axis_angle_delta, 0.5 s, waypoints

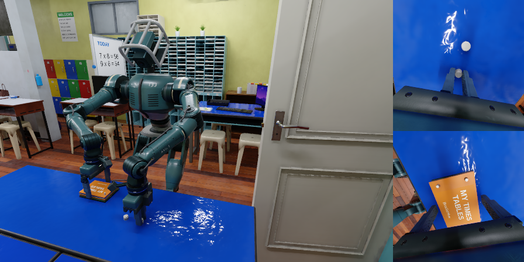R 511 -3 33, 0 0 -100, 100 3 0, 103. L 597 254 15, 0 0 -100, -100 -4 0, 17. Base. Camera 1062 596 540, -90 -28 -33, -30 95 1

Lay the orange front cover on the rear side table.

right position: 0.0 0.1 0.0; rotation: 0.96 0.25 -0.15 0.2; gripper: 8.9
left position: 0.0 0.0 0.0; gripper: 3.4
